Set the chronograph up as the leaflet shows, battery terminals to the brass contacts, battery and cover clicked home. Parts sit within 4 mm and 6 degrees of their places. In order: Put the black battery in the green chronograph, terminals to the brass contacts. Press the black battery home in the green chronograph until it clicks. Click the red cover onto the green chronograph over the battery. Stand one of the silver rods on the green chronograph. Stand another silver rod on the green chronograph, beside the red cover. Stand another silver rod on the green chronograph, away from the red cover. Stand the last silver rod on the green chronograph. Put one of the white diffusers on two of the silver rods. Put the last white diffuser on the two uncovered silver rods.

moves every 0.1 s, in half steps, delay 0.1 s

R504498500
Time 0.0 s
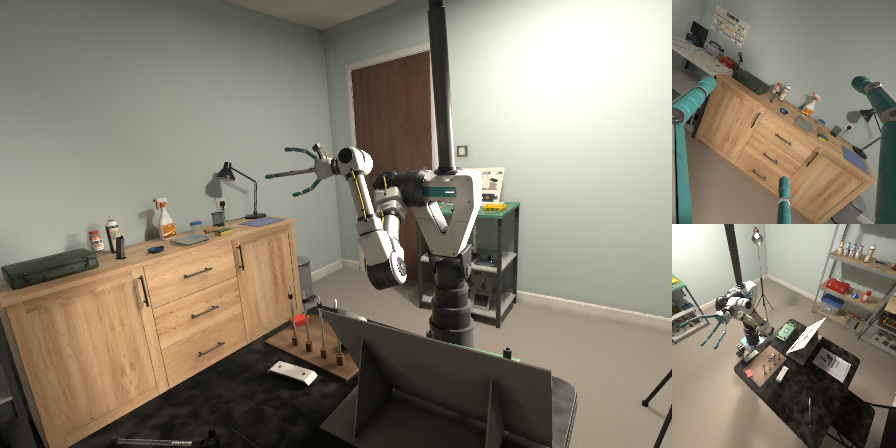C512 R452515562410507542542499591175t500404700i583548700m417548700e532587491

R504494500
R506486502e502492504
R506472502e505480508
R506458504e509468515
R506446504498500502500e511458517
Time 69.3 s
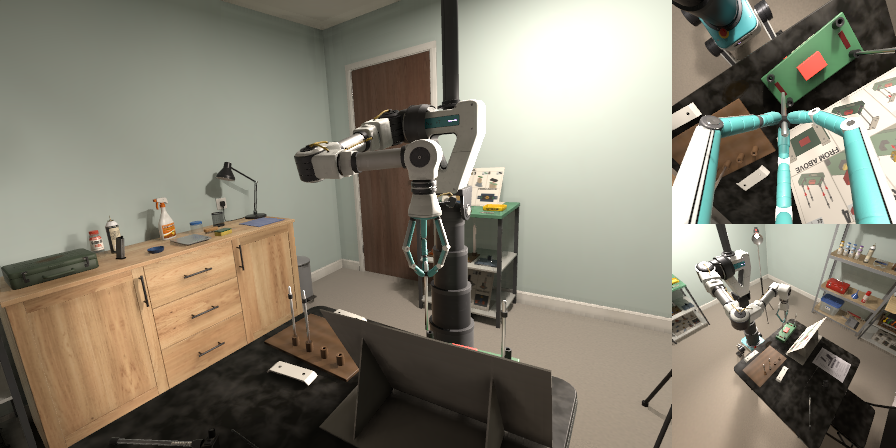C512 R557578457500600500484500401009t500490699i509506699m490506698e488507514

R644510461
R636514461498498500500i485492494m515494494e600510426
R628514458
R613512461
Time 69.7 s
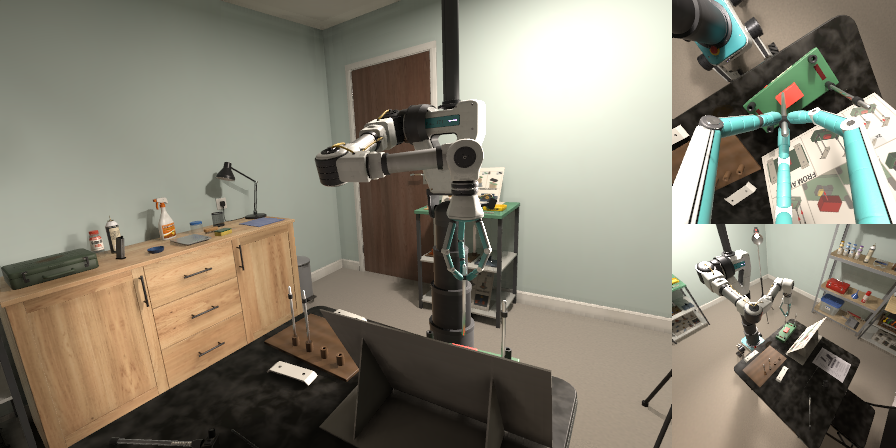C512 R579580450500600500484500401009t500490699i509506699m490506698e504509501

R599510464
R583510468
R568510473
R552510480
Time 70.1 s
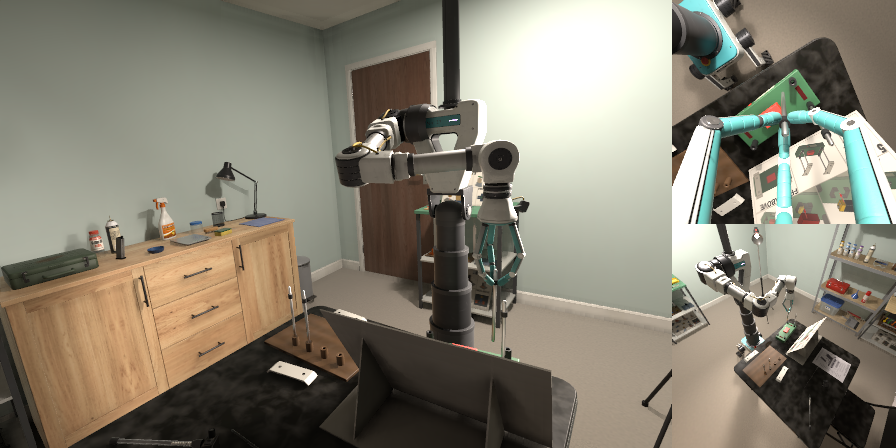C512 R593582445500600500484500401009t500490699i509506699m490506698e517510494

R537508487
R523504492
hold
hold
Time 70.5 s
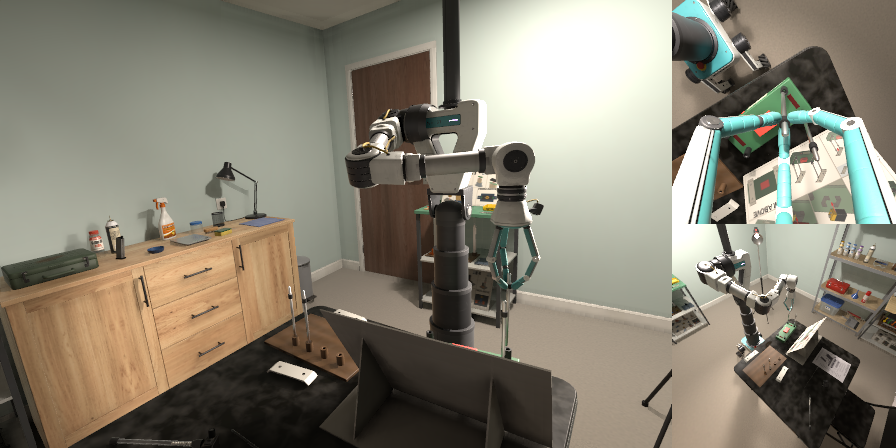C512 R597583443500600500484500401009t500490699i509506699m490506698e521511493

hold
hold
R502498504498500500500
R500498506496500498500
R499502508i484493494
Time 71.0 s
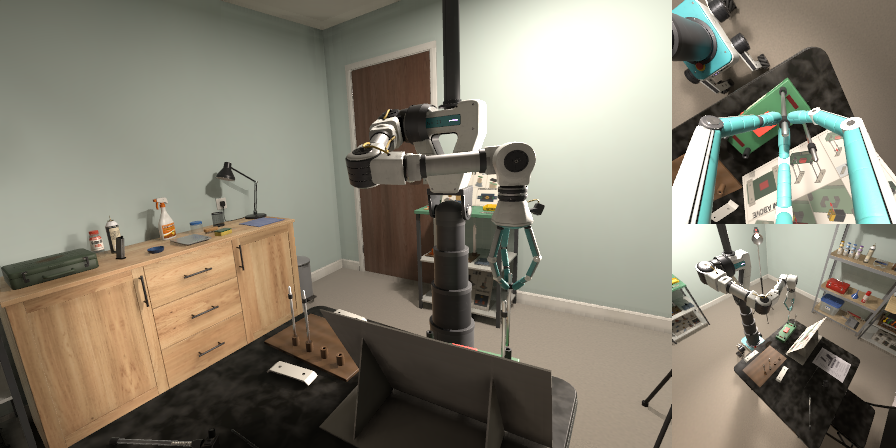C512 R597583443500600499484499401009t500490699i509506699m490506698e521511493

R499506508
R500510506498500500500
R502512504
R502512502
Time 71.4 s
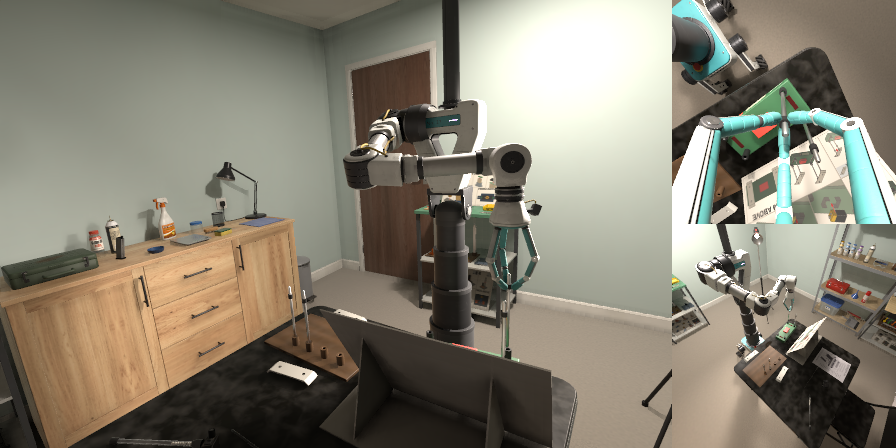C512 R597584443501600498484498401009t500490698i509506699m490506698e519512494

R502512500
R500512500
R500514500
R500514502
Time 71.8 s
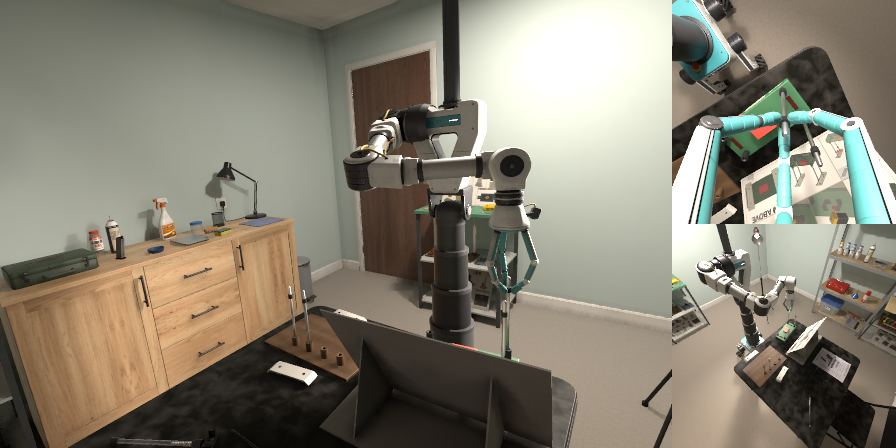C512 R597587443501600497484498401009t500490698i509506699m490506698e519513494

R502514502
R502512502
R502512500
R502512500
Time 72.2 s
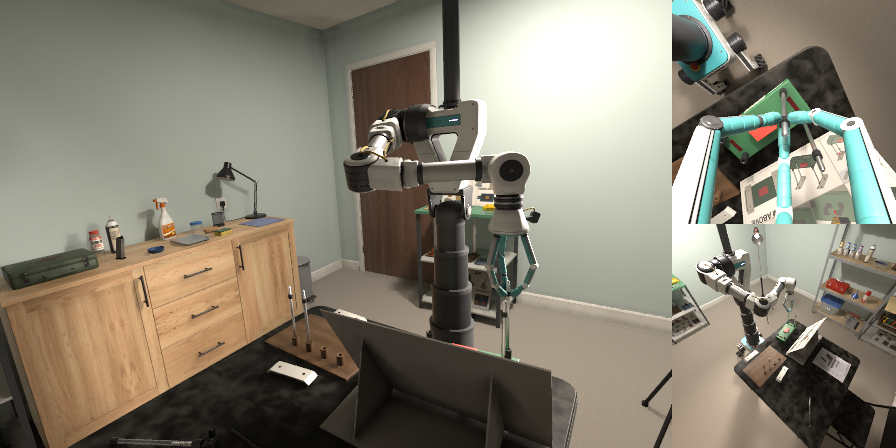C512 R597589444501600497484498401009t500490698i509506699m490506698e519514495

R502514500
R502514502
R502514502
R502512502
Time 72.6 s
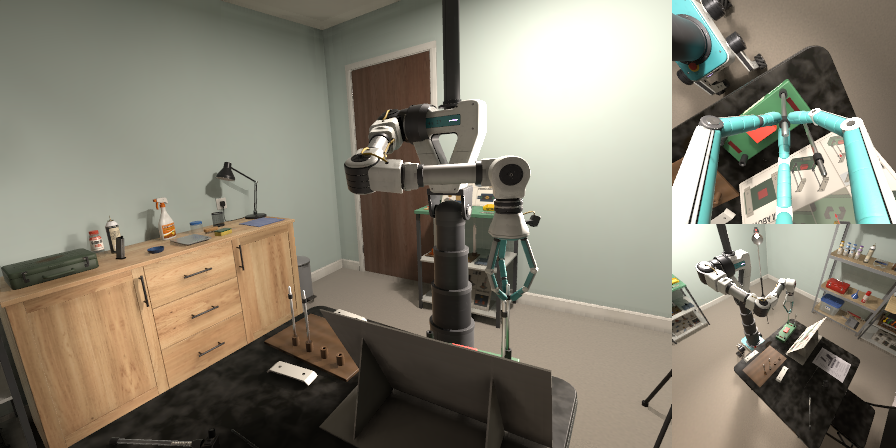C512 R597591444501600497484497401009t500490698i509506699m490506698e520515495

hold
hold
hold
Rt500505498i492496497m508497497
R502498500t500499500i500500501m500500501
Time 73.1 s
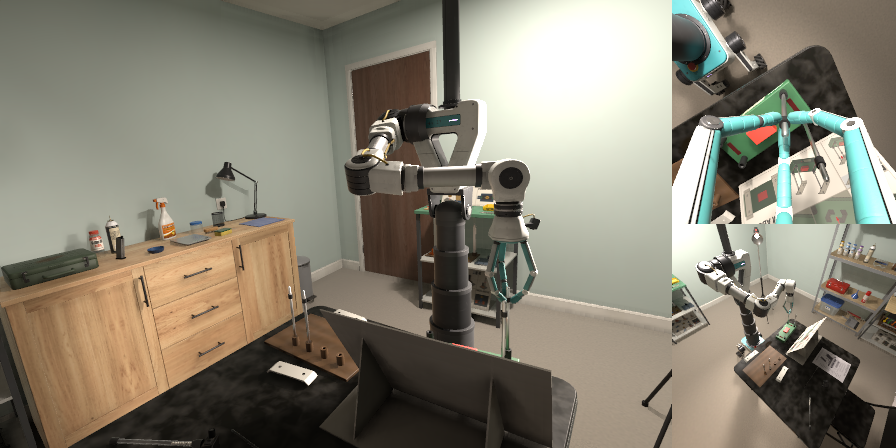C512 R597592444501600497484497401012t500488699i511507700m488507699e520516495

Ri501500500m499500500
Rt500498500i501501500m499501500
Rt500498500i501501499m499501499
Rt500497500i502501500m498501500
Rt500493500i506503500m494503500
Rt500494501
Rt500495501m496502501
Ri502500500
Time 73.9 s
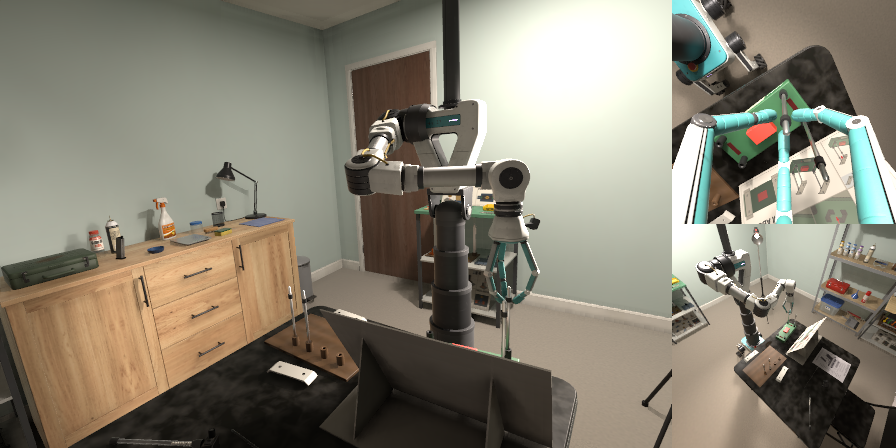C512 R597592444501600497484497401026t500481699i516510699m483510699e520516495

R502498502
R502496502
R502484502
R500468500e494478494
R502448500
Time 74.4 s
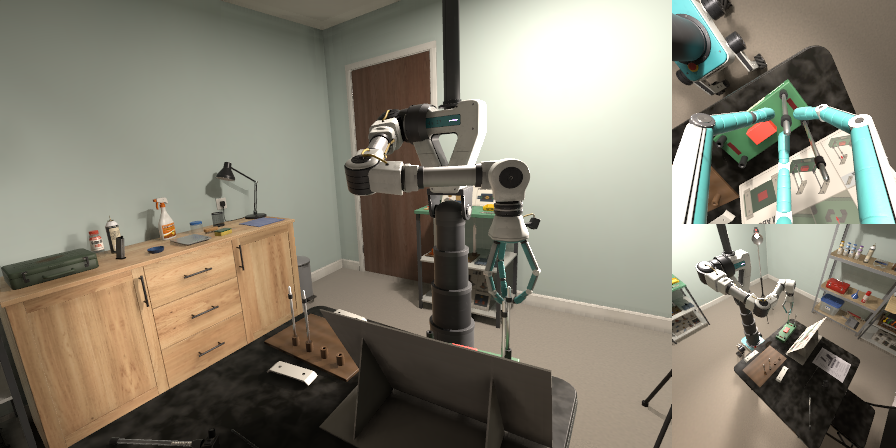C512 R597591444501600497484497401027t500480700i517510699m482510700e520515495

R500432502t500497500i502501500m498501500
R492422505
R477418506498500500500i502501500
R449432508490500497500
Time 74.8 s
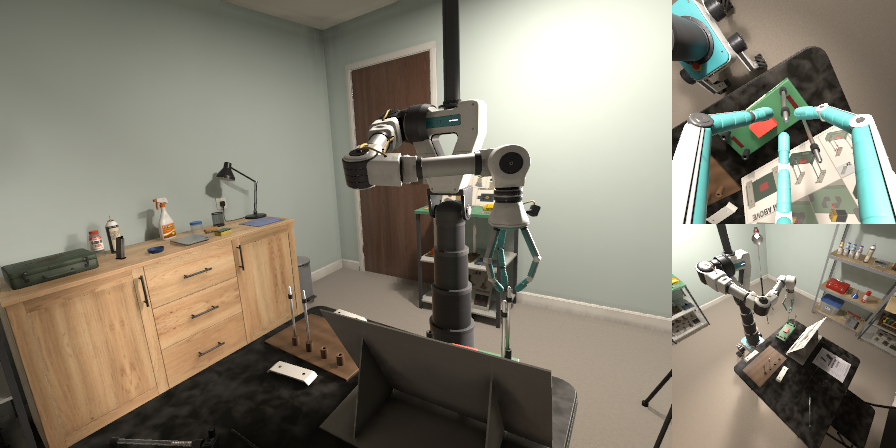C512 R596581444501600497484497401032t500477700i519511699m481511700e517509494

R419448510480500496500
R393470514468500495500
R376486518458502497500
R372498524452502498500
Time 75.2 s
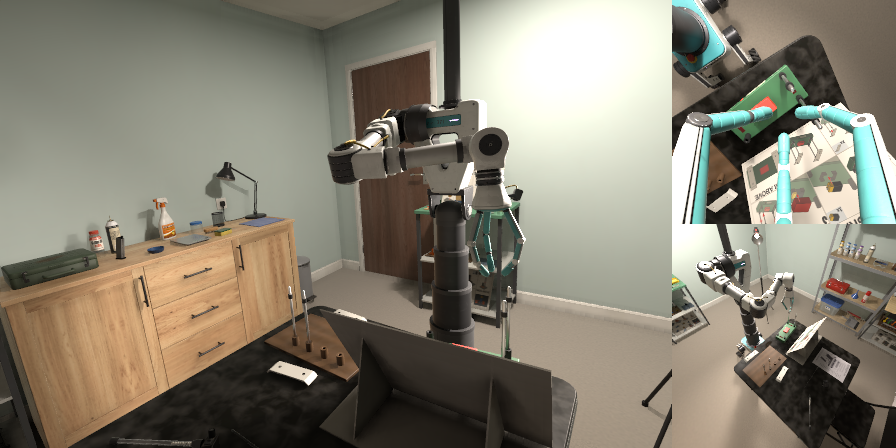C512 R584574444503599486484486402032t500477700i520511700m480511700e501508503

R371504530450502500500
R371510534452500504500e383524639
R369516536457502509500e394522644
R367518536469502514500e411510635
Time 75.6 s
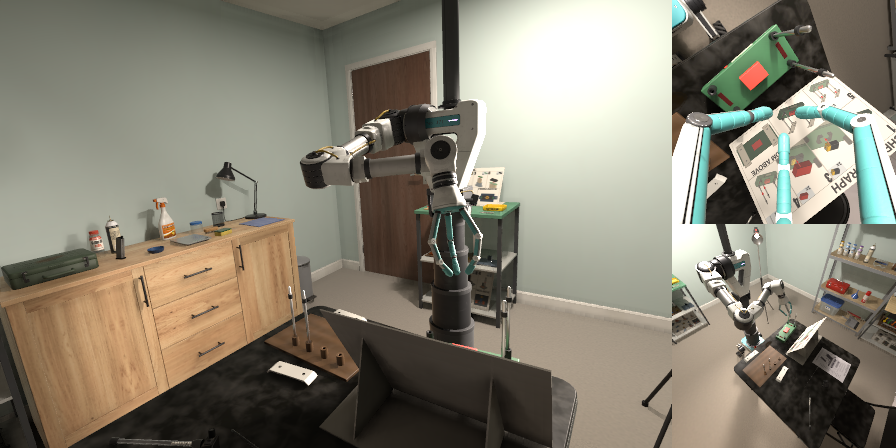C512 R562574447502592460483461409032t500477700i520511700m480511700e481512524

R365520535481504517500e426500623
R363522533493504517500e437486611
R363522535499504518500e446480604
R363522537503504518500e452474601
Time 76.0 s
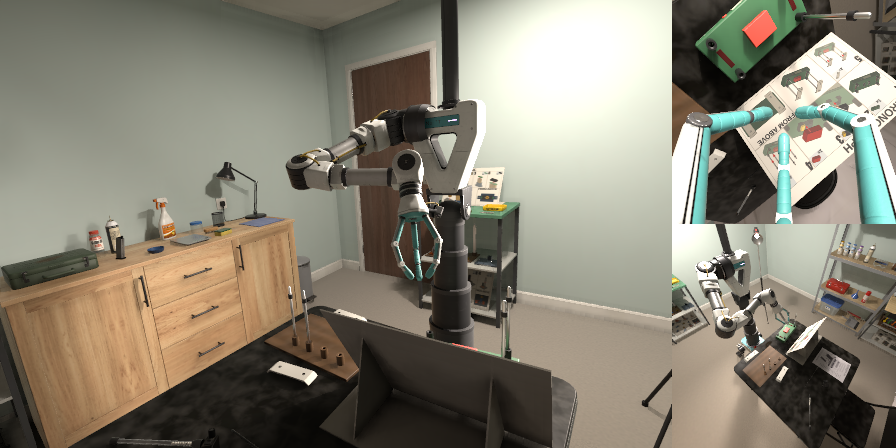C512 R540577452494587450486450415032t500477700i520511700m480511700e471511542

R364520541505504516500e458474601
R366520544509504515500e462468595
R368518546515504513500e467462588
R370516544525504508500e473448566
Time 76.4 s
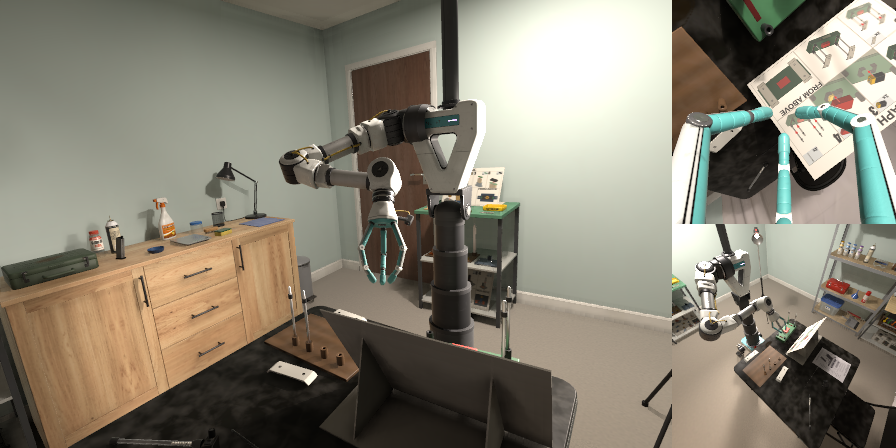C512 R518581458486587453488451413032t500477700i520511700m480511700e464507557

R372512540538504501500
R374510540545504494500
R378508541547502486500
R382506545548502482500
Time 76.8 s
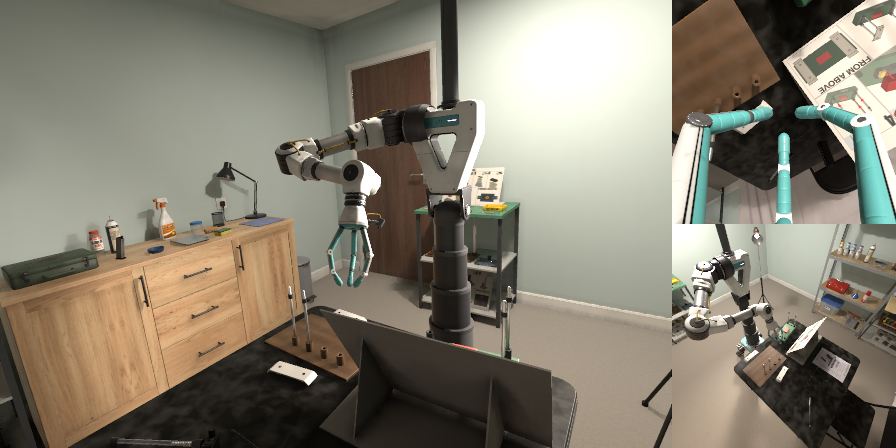C512 R497584466485594471487469406033t500477700i520511700m480511700e461497564

R388506545544500479500
R398504546538500481500
R412504543529500482500e495474518
R429504540519500487500
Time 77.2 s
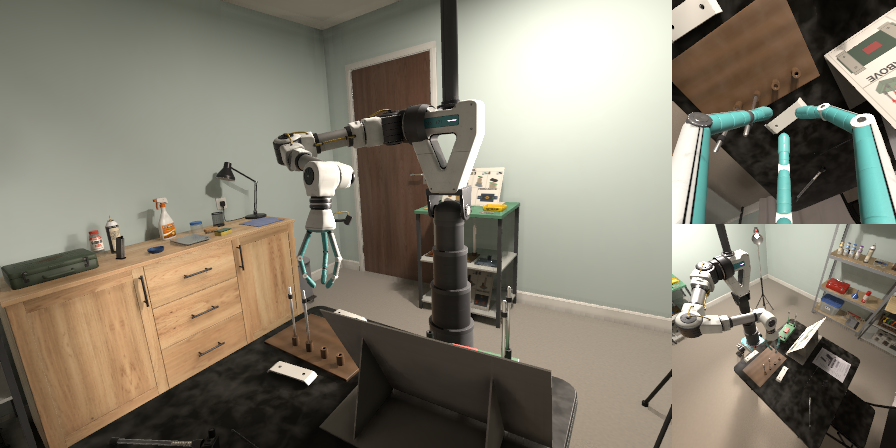C512 R480586475495600493484492402033t500477700i520511700m480511700e460492566

R443504536511500493500
R458506529506500496500
R470506522
R485504513
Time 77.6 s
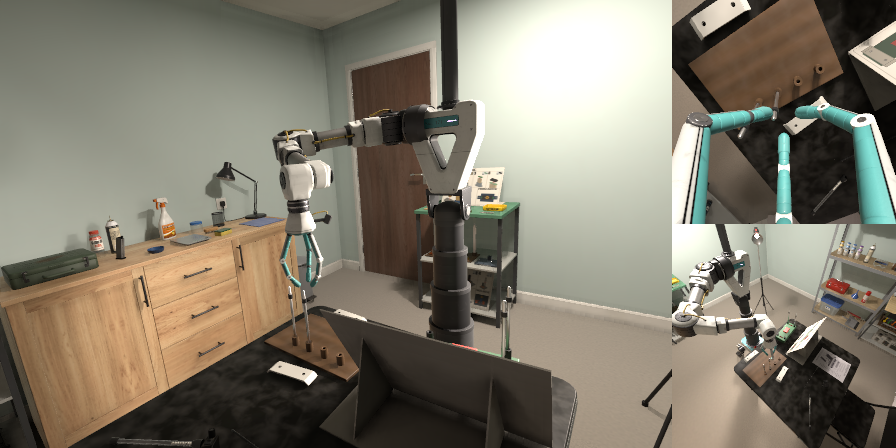C512 R471587481501600499484499401033t500477700i520511700m480511700e460491569

R493502508
hold
hold
hold
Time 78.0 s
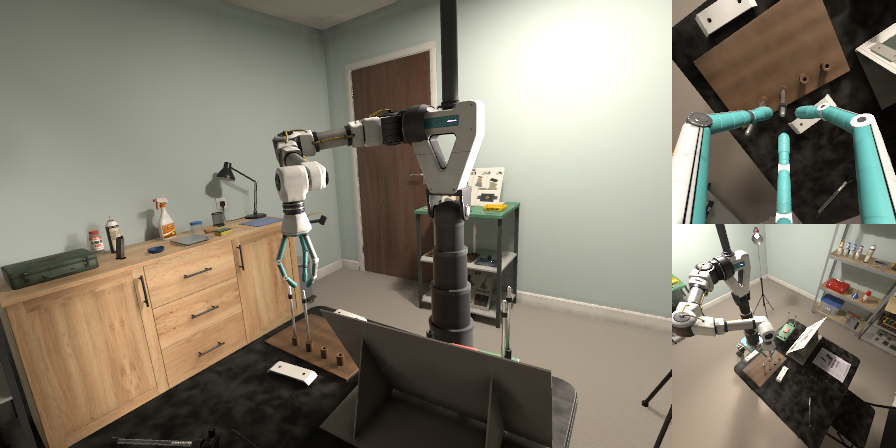C512 R469588482501600500484500401033t500477700i520511700m480511700e460491570

hold
R504510498
R504526498
R504544498500502502500
R502554500
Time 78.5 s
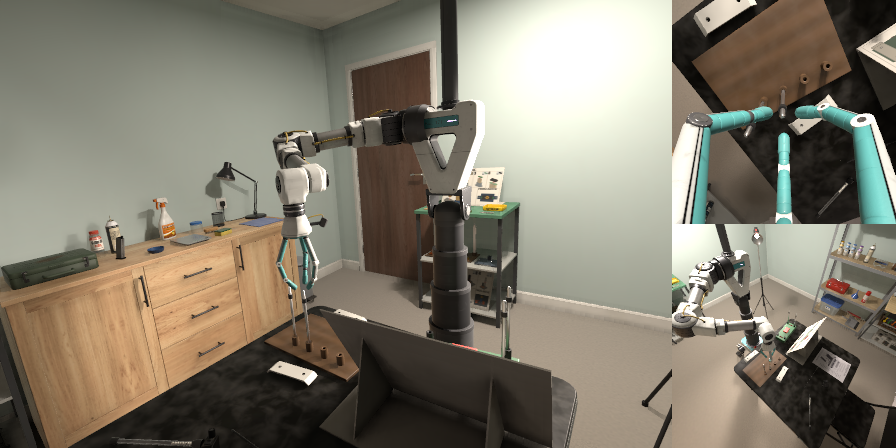C512 R469591482500600500484500401033t500477700i520511700m480511700e460493569

R504554500
R504548500
R504534500
R502524500t500503500i497499500m503498500
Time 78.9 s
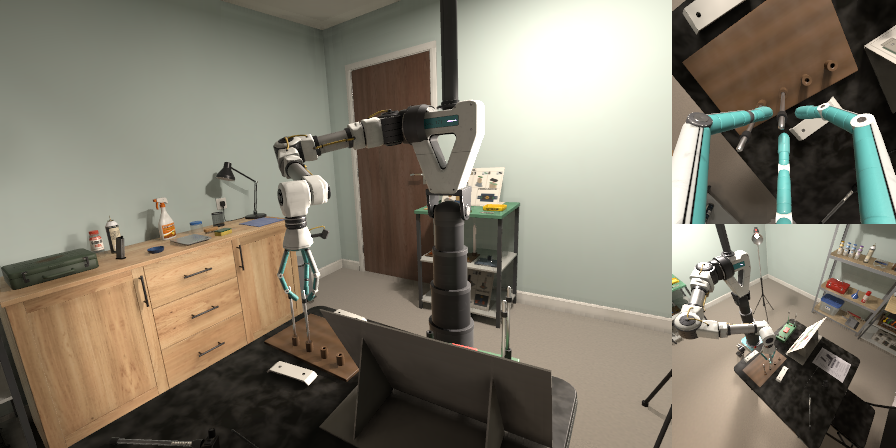C512 R469599482500600500483500401033t500477700i520511700m480511700e460497568

R502512500t500509500i493496500m508496500
Rm506496500
Rt500505499i494496498m506496498
Rt500502500i499499500m502499500
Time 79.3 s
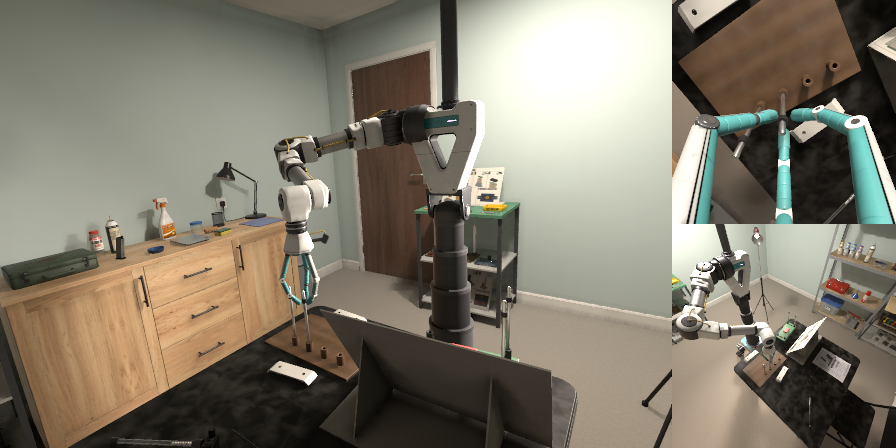C512 R469601482500600500483500401016t500486699i513507699m487507699e461498568

Rm501500500
Rt500505499i495498499m505497499
Rt500502500i499500500m501499500
R504498500i499500500m501499500
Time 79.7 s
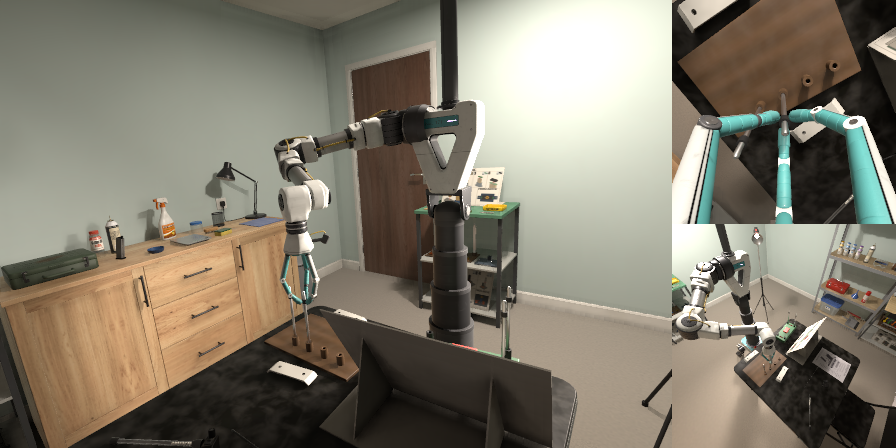C512 R469601482500600500483500401012t500488699i511507699m489506699e461498568

Rt500505499i494496498m506497498
Rt500510496i488493495m513493495
Rt500511496i485491494m515492494
Rt500510496
Rm514492494
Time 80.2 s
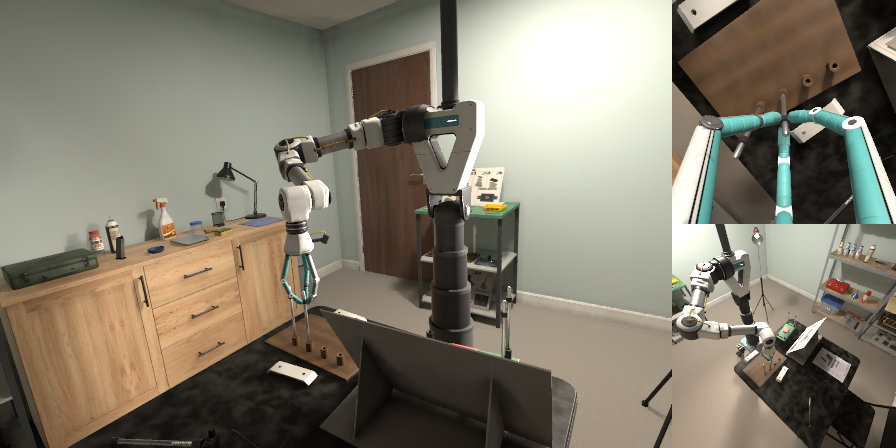C512 R469601482500600500483500401009t500490698i510506699m491505699e461498568

hold
hold
R504496500
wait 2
R502484500e498486504
R502468500
R502446500
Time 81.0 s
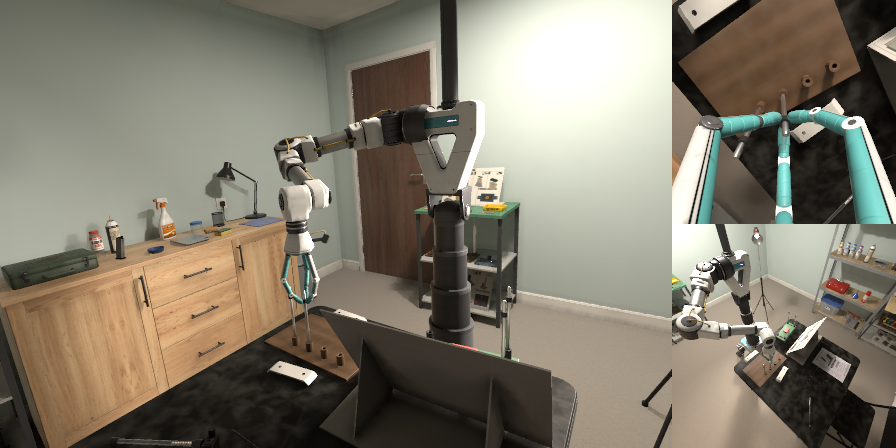C512 R469600482500600500483500401009t500490698i510506699m491505699e460496568

R506430500
R514422497
R529420492
R558428482
